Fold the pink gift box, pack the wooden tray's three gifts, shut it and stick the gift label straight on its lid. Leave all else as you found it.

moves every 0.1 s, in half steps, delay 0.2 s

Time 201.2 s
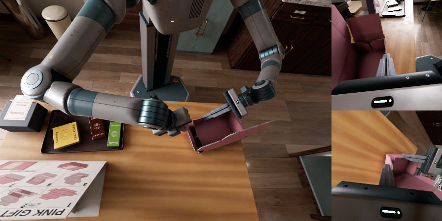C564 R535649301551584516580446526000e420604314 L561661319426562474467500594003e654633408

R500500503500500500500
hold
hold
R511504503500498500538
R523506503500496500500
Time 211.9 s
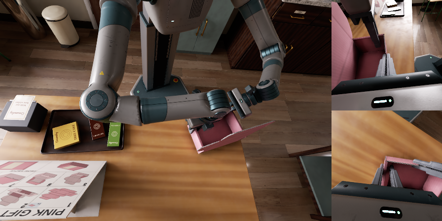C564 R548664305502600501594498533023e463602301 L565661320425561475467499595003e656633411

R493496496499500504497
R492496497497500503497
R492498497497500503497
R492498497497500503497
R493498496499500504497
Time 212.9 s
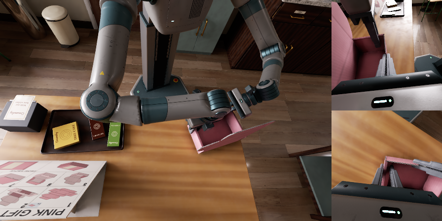C564 R548664305501600501594499533022e463602301 L565661320425561475467499595003e656633412

hold
hold
R494498497499500504493
R494498497499500504504
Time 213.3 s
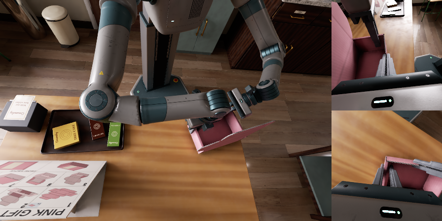C564 R548664305502600501594498533020e462602301 L566661320425561474467499594003e656633412

R496498499499500504504
R496498499497500503504
hold
R496498499497500503504
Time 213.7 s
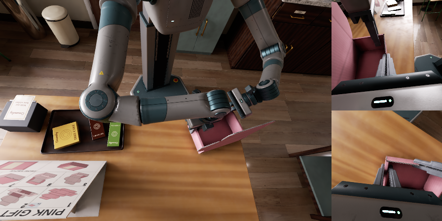C564 R548664305501600501594498533016e463602301 L566661320425561474467499594003e656632412

hold
R496498499497500503504
hold
R497498500497500503504
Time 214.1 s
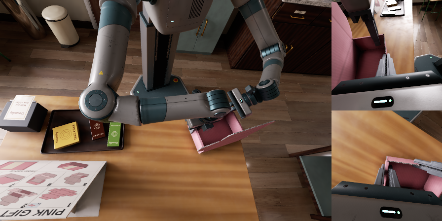C564 R548664305501600501594498533013e462602301 L566661320425561474467499594003e656632412

hold
R499500499497500503504
hold
R500500500499500501504
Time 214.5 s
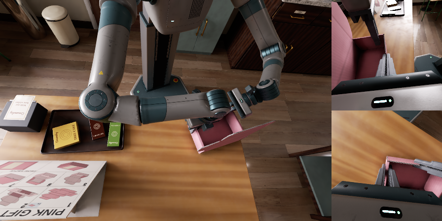C564 R547664305501600501595499533010e462602301 L566661320425562474467499594003e656632412

L503502503501502499514
L503488503500500500507
L504458501
L503434500496494504500
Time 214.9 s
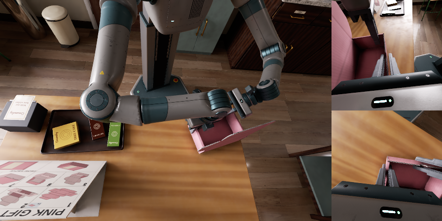C564 R547664305500600500595500533009e463602301 L566662321426562475467499595012e656632412

L500422494492488508500
L497434480490482516500
L493452462487476521500
L492470443486474525500
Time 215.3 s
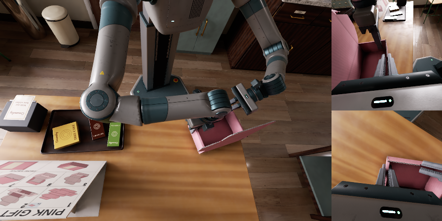C564 R547664304500600500595500533009e463602301 L567651320425559470463501593009e658630412

L489480429484472527500
L482488422486474525500
L472494424487476524500
L463500426487476521500
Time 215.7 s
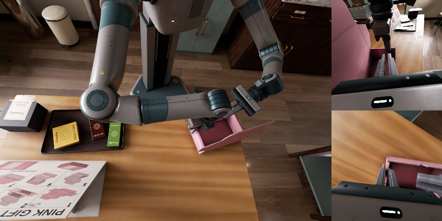C564 R547664304500600500595500533009e463602301 L566646310423545454450501586009e656634414

L455504432489478520500
L448508442490482516500
L441514452
L448512467
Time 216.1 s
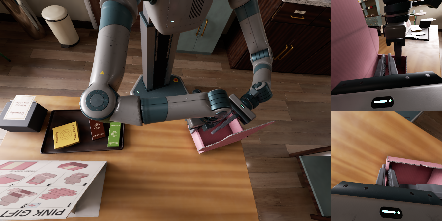C564 R547664304500600500595500533009e463602301 L559646297425532442439500579009e647643412

L466508483
hold
hold
hold
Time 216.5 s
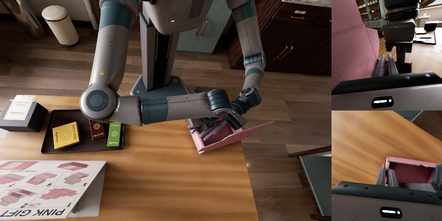C564 R547664304500600500595500532009e463602301 L552648292426529439436500577009e639647407

R499500501500498500507 L500498503500500500497
L499500501e504496496
R499502501499500501500 L497504503500500500497
L499508501
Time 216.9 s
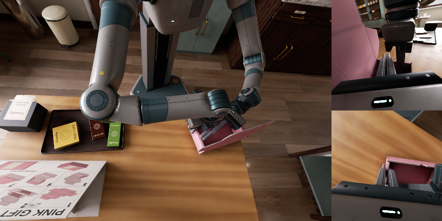C564 R547664304500600500594500533009e463602301 L552649292426529439436500577003e639647407

L499508501
R499502501499500501500 L499510501
L499510501
L500512503
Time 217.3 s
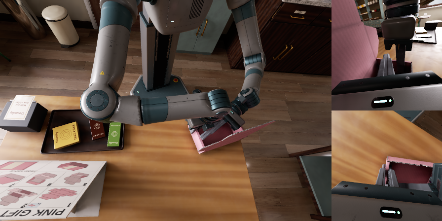C564 R547664304500600500594500533009e463602301 L551650292426529439436500577000e639647407

L501514501
L501518501
L501522501
L501526501
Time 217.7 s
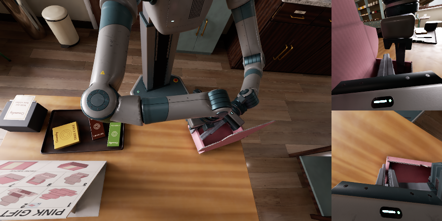C564 R547664304499600500594501533009e464602301 L551650292426527439436500577000e639648408

L501530501
R499500501500500500507 L500532500
L500534500
hold
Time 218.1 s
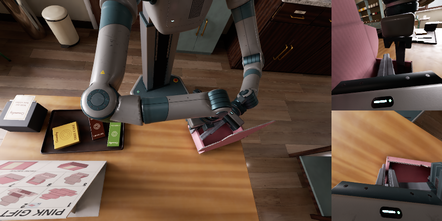C564 R547664304499600500594501533009e464602301 L551650292425526438436500577000e638649408

hold
hold
hold
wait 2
L500522500
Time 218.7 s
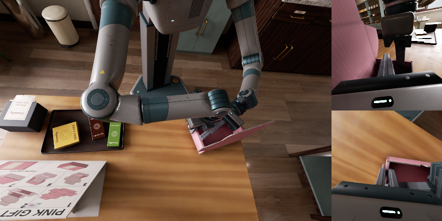C564 R547664304499600500594501533009e463602301 L551650292425524438436500577000e638649408

L501510501
L503494503
L510478507
L533470518
L559468531501502496500
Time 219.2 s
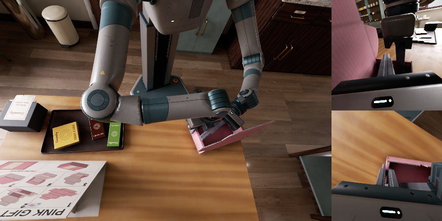C564 R547664304499600500594501533009e464602301 L551650292426527439436499577000e638649408

L576474545504506493500
R499500501 L586476552507512487500
R493500493 L588472557510518484500
R486500480 L585472557513522482500
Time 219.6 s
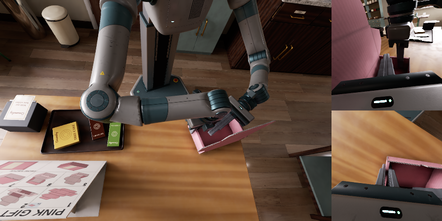C564 R547664304499600500594501533009e463602301 L561646297426531441437500578000e645645411

R482500470 L578472550514524480500
R479500467 L569470538513528479500
R479500467 L561468524511532477500
R479500467 L552466516507536476500
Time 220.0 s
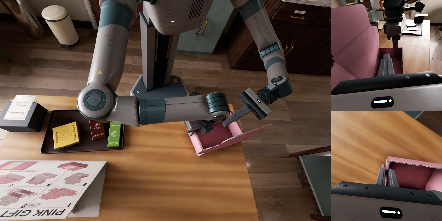C564 R545664301500600500594500533009e461601301 L576641306423543452447500585000e657634415

R479500467 L548462511506540475500
R479500467 L545462511504542476500
R479500467 L544460510506542477500
R479500467 L542462508506540477500
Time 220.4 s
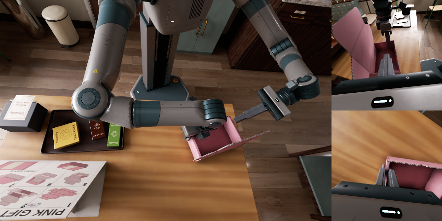C564 R542664295500600500594500533009e458600301 L585636308422555471466503594000e661623408

R479500467 L540464508506540475500
R479500467 L535466510506540475500
R479500467 L530470510503540475500
R479500470 L525474508501538479500
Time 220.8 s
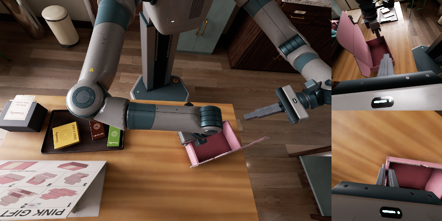C564 R539664289500600500594500533009e455599301 L593630310426566491490503599000e660611397

R484500479 L517482506500526486500
L508490503500514492500
hold
hold
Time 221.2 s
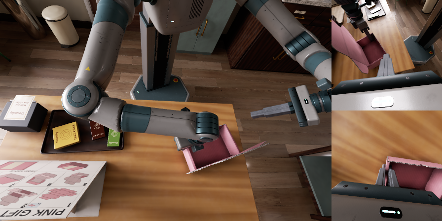C564 R536664285500600500594500533009e453598301 L597626310433574505510502599000e657601388

L500500503
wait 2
R499468501500500500521 L506494500490510496530
R499436501 L511490497479522493500
R493406501 L516484496470530490500
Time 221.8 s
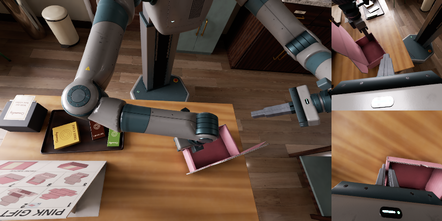C564 R536664284500600500594500533009e453598301 L597626311434575506511502599000e656600387

R484402504 L516484496469532489500
R470416504499504499500 L514486494469534489500e500478492
R456438507497506497500 L514488492469534489500
R435458511496508499500 L513488490469534489500
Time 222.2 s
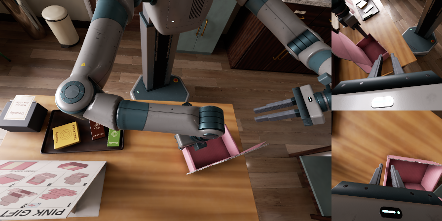C564 R535652284500600500594500533030e452592300 L599624310438579505526515596030e657598386

R418468514496508499500 L511486489469532489500
R402474518494510500500 L510486490467532490500
R394480518493510499500 L510486487467532490500
R394486521494510500500 L510488487469532489500
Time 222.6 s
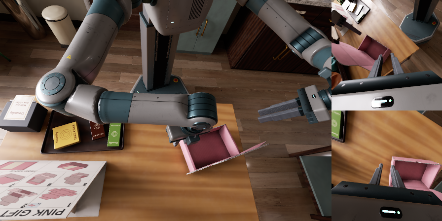C564 R525643286501600497596500529030e442588302 L602623308444583502545529584030e657595385

R397492521496510499500 L508490486469534489500
R400498524496510499500 L507492484467534487500
R402502527496508499500 L508492486469534489500
R404500528497508500500 L508492486469532489500
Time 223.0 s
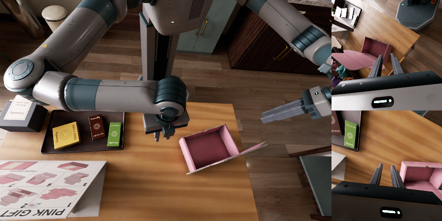C564 R507640289502600493597500524030e424586308 L603621305449586496562540567030e657593385

R405500530497508500500 L508492486469532489500
R404502528496508501500 L508494486467532490500
R405504527494508500500 L507492487470534490500
R405504524494508500500 L508494489473536490500
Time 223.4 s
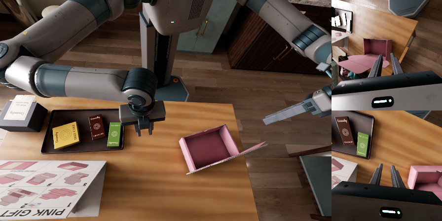C564 R491641293502600491598500519030e407585318 L605620302454588489576546545030e657593385

R407506523497508500500 L507492490476538490500
R412510520497508500500 L507494490477540489500
R417518516497508500500 L508494489479540490500
R421536511 L508494489480540489500
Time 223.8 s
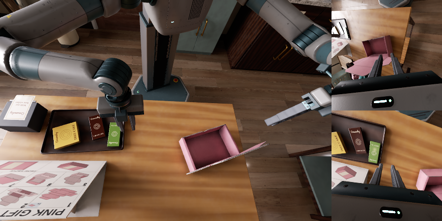C564 R474642297502599488599500514030e392582330 L606619300456588484586546520030e658592385

R429548508500506500500 L508494489480540489500
R452540506 L506494489480540489500
L506494489480540489500
R492504503499500501500 L506494489479542490500
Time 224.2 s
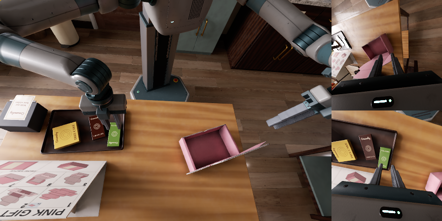C564 R461648298502599486599500510030e382579342 L607618297458589484591542494030e656591384

L507496487479542490500e494486492
R500498503 L506496489479540490500
L506494489480540489500
L504494487479540487500
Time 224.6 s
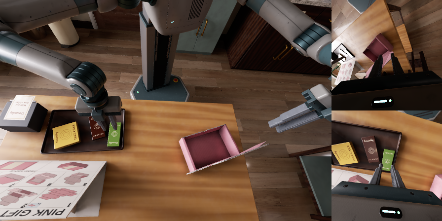C564 R457650299501599486600500509030e380578345 L608617295459590483588534467030e655590382

L506494486479540487500
L506496486479540490500
L504496487479540490500
L504496487479540490500
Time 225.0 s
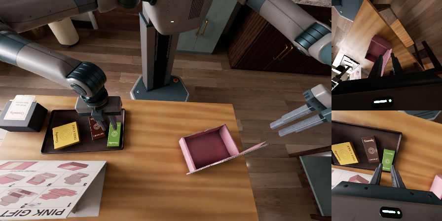C564 R457650299501599486600500509030e380578345 L608617292461591482579522443030e654588381

L503496486480540489500
L503498486480540489500
L501498487482538490500
L500498492484528493500
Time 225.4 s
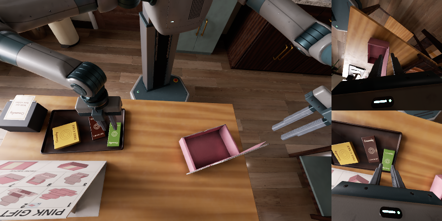C564 R457650299501599486600500509030e380578345 L609616289462591480564510424030e653587380

hold
L501498501
L503498503
L503498503500500500500
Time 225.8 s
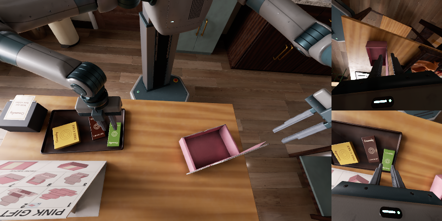C564 R457650299501599486600500509030e380578345 L609616287463590479550500413030e652587379

hold
hold
hold
hold
L501498504
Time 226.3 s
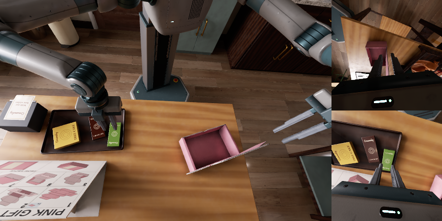C564 R457650299501599486600500509030e380578345 L609616287463590479549500413030e652587379

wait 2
R476500510500492500540 L501498504
R453504518503486500500
R436508524503480500500
R436514524503478500500
R443520523503478500500
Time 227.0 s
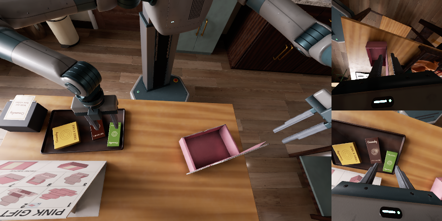C564 R453651300502599487599500514070e378576348 L609616287463590479549500413030e653587379

R451524518503478500500
R459528516501480501500
R465532513501482501500
R472542511501484501500
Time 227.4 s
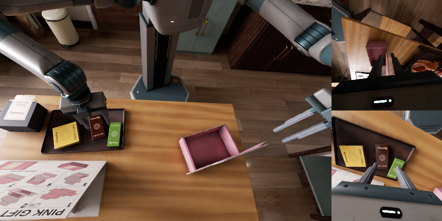C564 R443655303504599489596499527070e373572358 L609616287463590479549500413030e653587379

R477550508501488501500
R486558506
R494556503
R500540503
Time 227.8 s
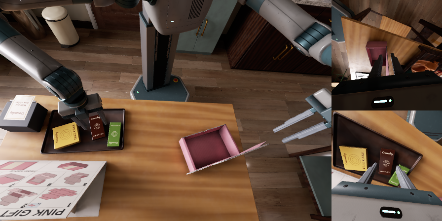C564 R438663305504600491593500536070e371570361 L609616287463590479549500413030e653587379

hold
hold
hold
hold
